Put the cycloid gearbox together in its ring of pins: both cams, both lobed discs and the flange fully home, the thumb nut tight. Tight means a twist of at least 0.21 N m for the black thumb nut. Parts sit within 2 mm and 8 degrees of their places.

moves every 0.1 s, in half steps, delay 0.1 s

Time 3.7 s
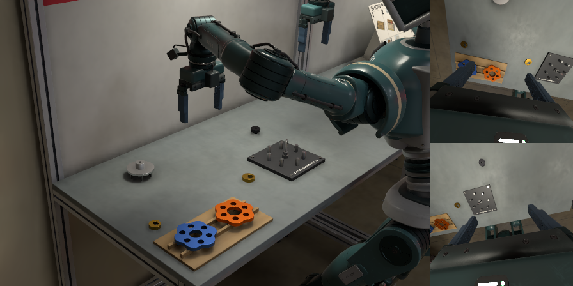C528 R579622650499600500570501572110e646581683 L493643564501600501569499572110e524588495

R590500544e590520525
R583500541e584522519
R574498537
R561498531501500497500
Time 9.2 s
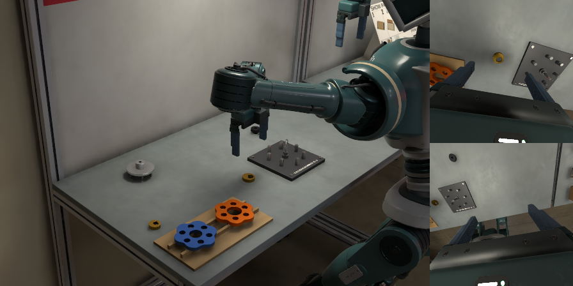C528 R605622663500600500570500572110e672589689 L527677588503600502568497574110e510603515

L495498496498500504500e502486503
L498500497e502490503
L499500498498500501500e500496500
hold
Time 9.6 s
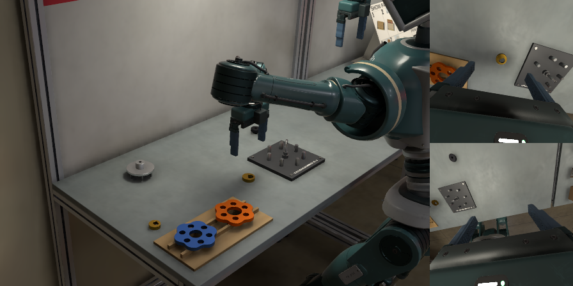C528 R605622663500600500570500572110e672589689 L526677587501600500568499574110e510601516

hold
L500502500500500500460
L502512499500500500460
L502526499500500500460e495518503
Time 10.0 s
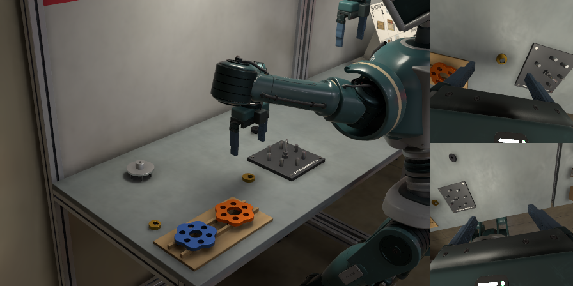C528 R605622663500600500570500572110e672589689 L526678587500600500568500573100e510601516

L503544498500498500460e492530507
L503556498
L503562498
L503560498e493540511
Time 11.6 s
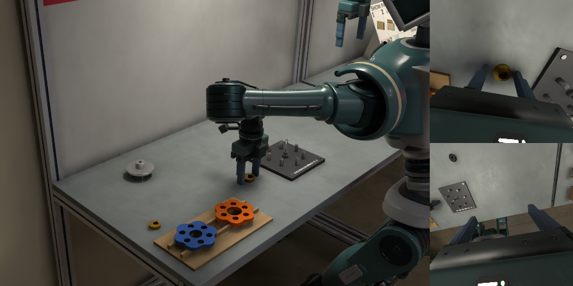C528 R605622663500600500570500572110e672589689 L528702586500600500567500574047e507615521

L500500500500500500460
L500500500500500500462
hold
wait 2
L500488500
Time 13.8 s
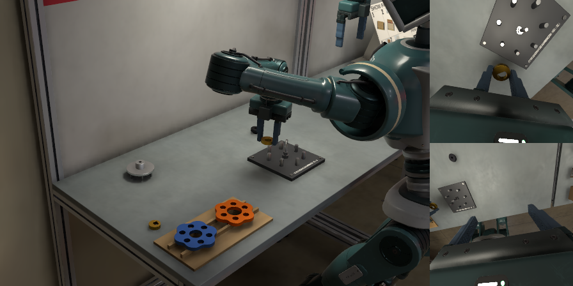C528 R605622663500600500570500572110e672589689 L543679601500600500581500441036e507603537

L532500534502568499500e504500549
L535500535500568500500e506498552
L536498537500568500500e508500556
L536500537500560500500e510500555
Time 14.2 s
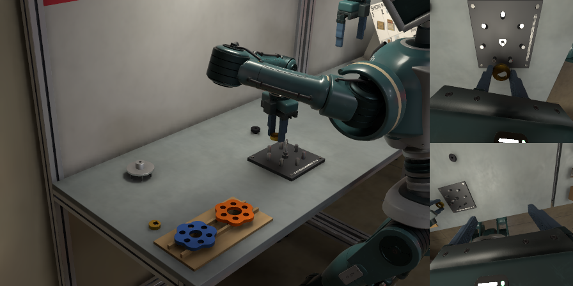C528 R605622663500600500570500572110e672589689 L550679608500600500543500410036e508602549

L535502535500552500500e510502552
L531506533500542500500e513502548
L525510527500530500500
L516512516502516499500
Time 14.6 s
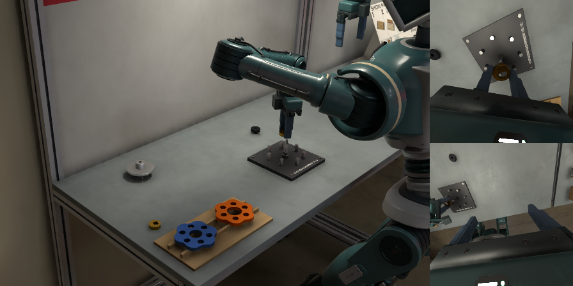C528 R605622663500600500570500572110e672589689 L557680614500600499513499401036e510603559

L506512506
L500508500
L500504500
hold
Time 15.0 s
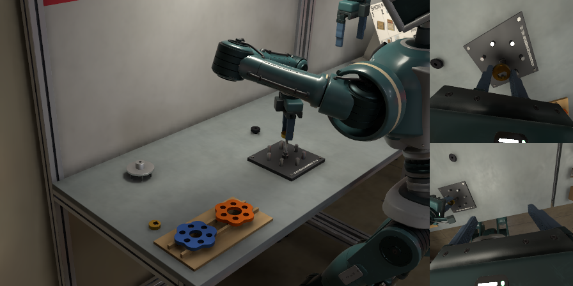C528 R605622663500600500570500572110e672589688 L558682615500600500510500401036e511604560

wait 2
L502502499497502499500
L504508500
L504516500
L500522500
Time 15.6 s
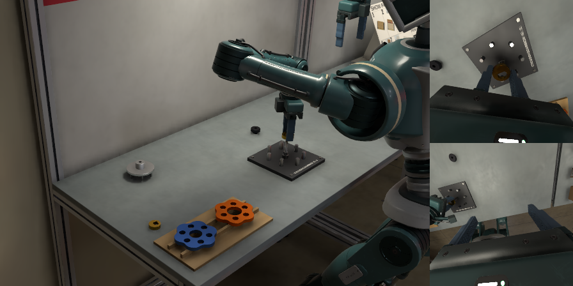C528 R605622663500600500570500572110e672589689 L558684615501600499509499400036e511605561

L500534500
L500544500
L500544500498500501500
L500536500
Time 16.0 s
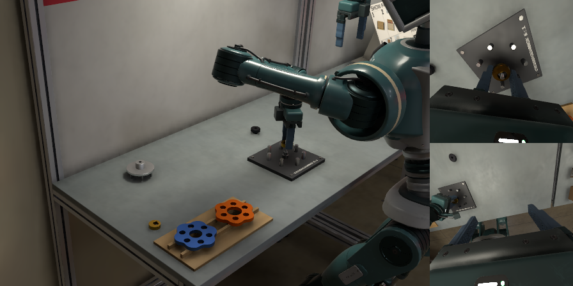C528 R605622663500600500570500572110e672589689 L558692615501600499509499400036e511610563

L500526500
L499516498
L500508500
hold
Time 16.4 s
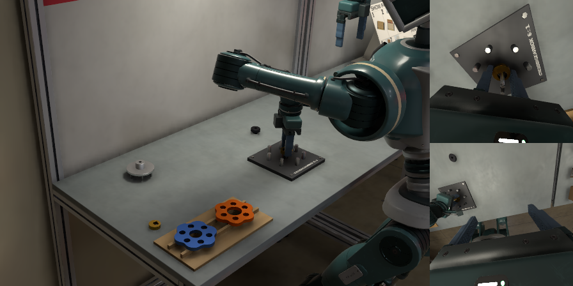C528 R605622663500600500570500572110e672589689 L558696615500600498509498400036e511612564

hold
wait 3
L500500500502502499500
L500504500
L500506500
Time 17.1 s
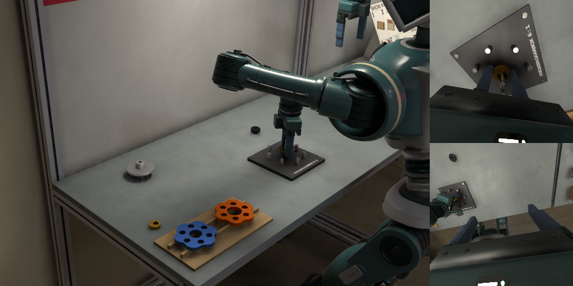C528 R605622663500600500570500572110e672589689 L558696615501600499509499400036e511613564

L498508501
L498508501
L500508500
L500508500
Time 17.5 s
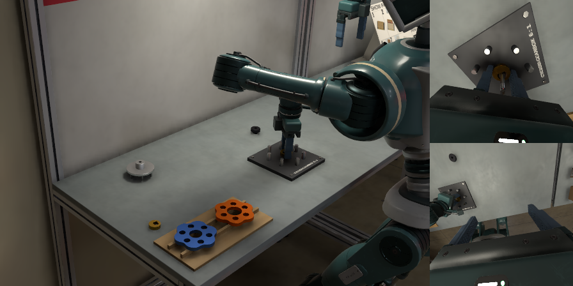C528 R605622663500600500570500572110e672589689 L558698615501600499509499400036e511614564

L500510500
L500508500
L500506500
hold
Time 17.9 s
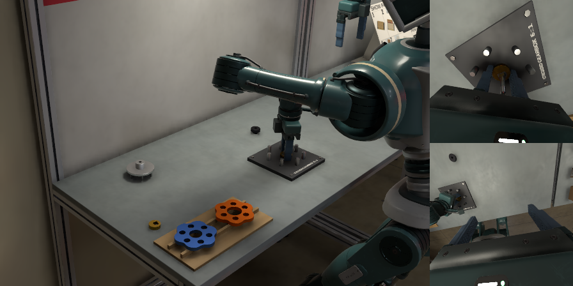C528 R605622663500600500570500572110e672589689 L558699615501600499509499400036e511615564

hold
L500500500
hold
hold
hold
L500500500500500500512
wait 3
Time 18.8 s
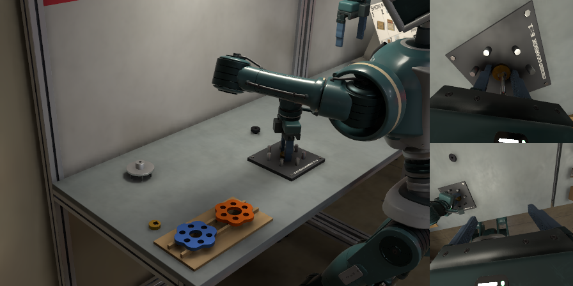C528 R605622663500600500570500572110e672589689 L558699615501600499509499400048e511615564

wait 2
L500488500
L502474499
L502456499
L499440498
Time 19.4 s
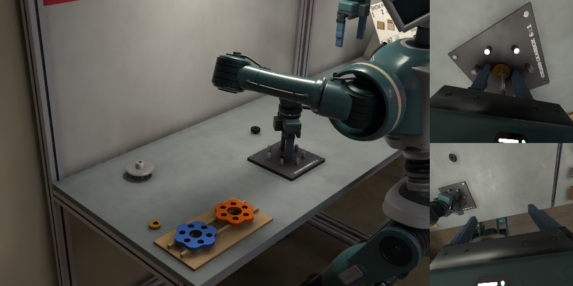C528 R605622663500600500570500572110e672589689 L559696615501600499508499400048e510612563

L495422491
L489414478500500500540
L475434450500500500540e488462430
L461464423500502500540e483480403
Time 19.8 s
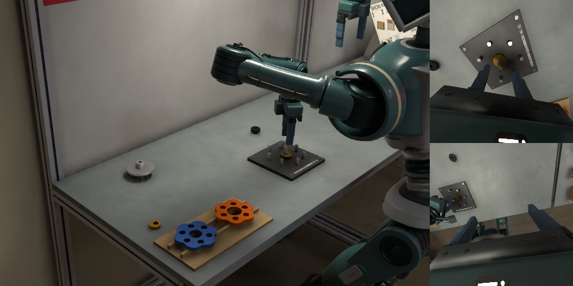C528 R605622663500600500570500572110e672589689 L557680612500600500509500400054e509604554

R499500498 L454486408500502500540e484498384
L452496405500500500540e493508376
L451502403500500500534e504516371
L451502403
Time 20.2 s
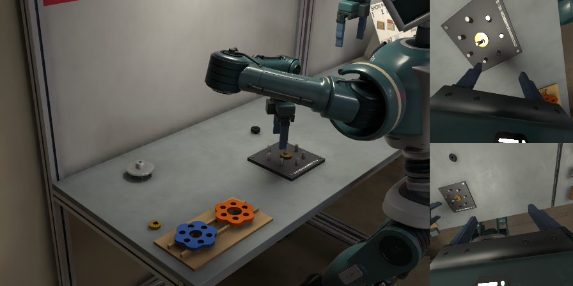C528 R605622663500600500570500572110e672589688 L547677593500600500508500400090e507605527

L451500403498502501500
L453500402
L451502403
L451502403
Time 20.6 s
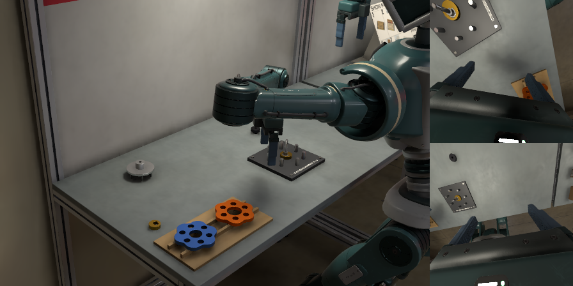C528 R605622663500600500570500572110e672589688 L536677573500600500507500400110e515613498

L451502403498502501500
L451502403
L451502403e596560412
L450502404
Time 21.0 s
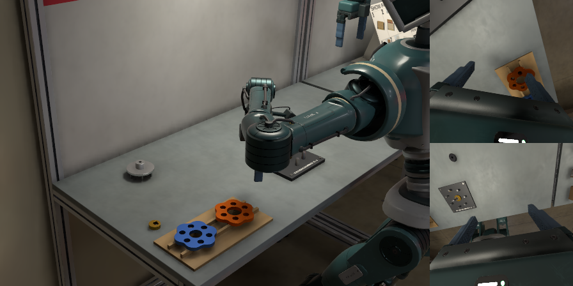C528 R605622663500600500570500572110e672589689 L526677553500600500506500400110e534625475

L454510416500502500500
L462522429
L474534453
L486538476
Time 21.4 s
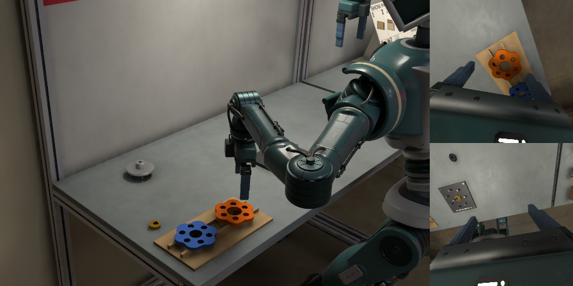C528 R605622663500600500570500572110e672589689 L517680537500600501505501400110e548631467

L494532490e506504499
L498522497e501504502
L500512500
hold
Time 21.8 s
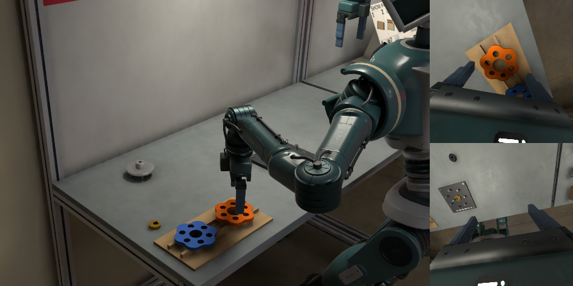C528 R605622663500600500570500572110e672589688 L516686535500600500505500400110e549632467

hold
hold
hold
L498510501
L499522503
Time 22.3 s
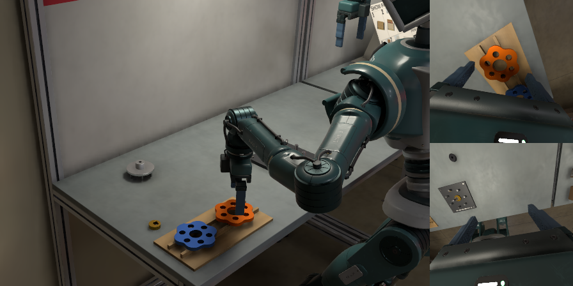C528 R605622663500600500570500572110e672589689 L516687535500600500505500400110e549632467

L498532504
L499536503498502501500
L499534503
L501528502
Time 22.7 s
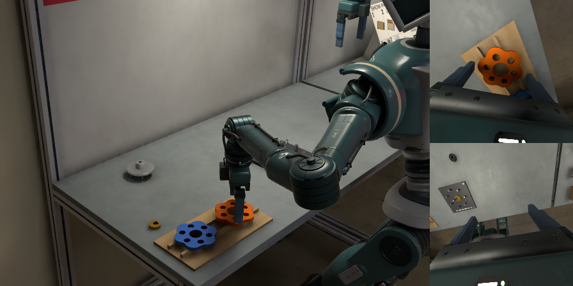C528 R605622663500600500570500572110e672589688 L516694536500600500504500400110e547630468

L500520500
L500512500
L499506498
hold
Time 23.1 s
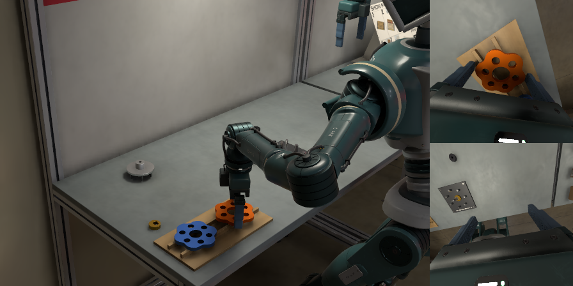C528 R605622663500600500570500572110e672589688 L516697536500600500504500400110e546629468

L500500500
L500500500500500500460
L500500500500500500460
L500500500500500500460
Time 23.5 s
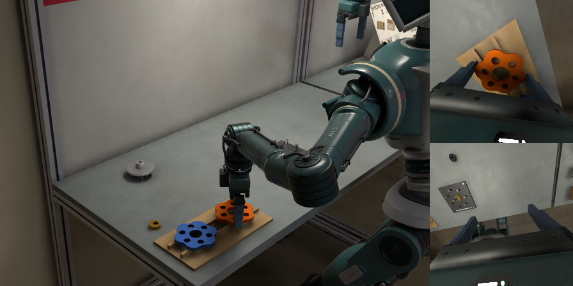C528 R605622663500600500570500572110e672589688 L516697536499600500504500400105e546629468

L500500500500500500490
L500500500500500500490
L500500500500500500490
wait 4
L500488500
L500472500
L500454500
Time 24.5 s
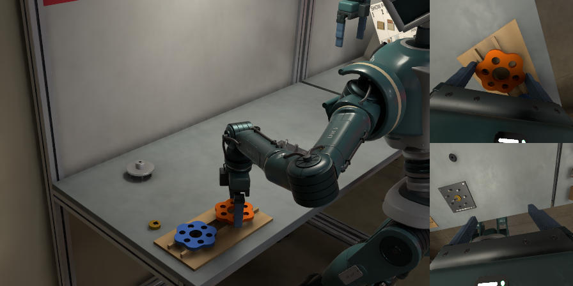C528 R605622663500600500570500572110e672589689 L516694536499600500504500400104e547630467

L503440505500498500500
L510430520500494500500
L519430540500488500500e465494519
L533454567499484498500e438486533
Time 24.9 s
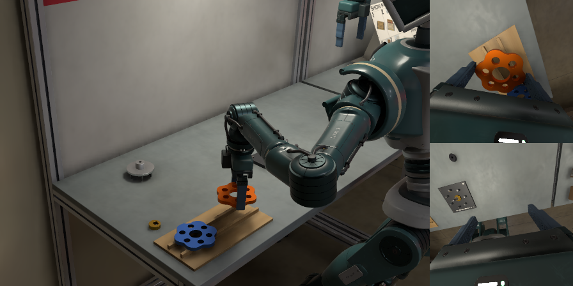C528 R605622663500600500570500572110e672589688 L518681540499600500509500400104e544629469

L543482584499482498500
L547498593500480500500
L549500594502476499500
L549500594502474499500
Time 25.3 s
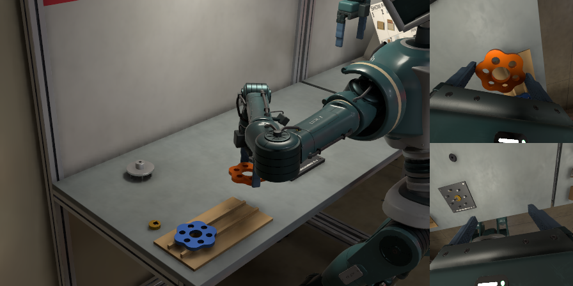C528 R605622663500600500570500572110e672589689 L528679558499600499524499403104e526620483

L548500595502474499500
L549500597502474499500
L549500597503474501500e442454633
L549500597503474501500e457460638
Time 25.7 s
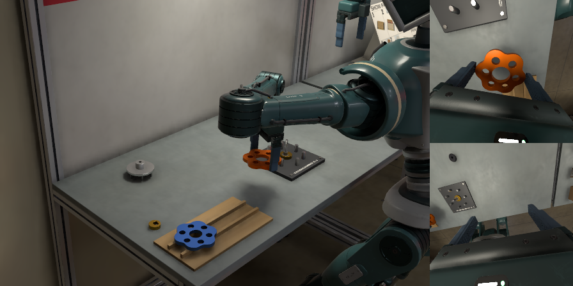C528 R605622663500600501570500572110e672589689 L538679577499600499541500409104e510610509

L548498595502474499500e472468636
L549498597502474499500e484478636
L549500597502474499500e495486631
L548500592502476499500e505492621
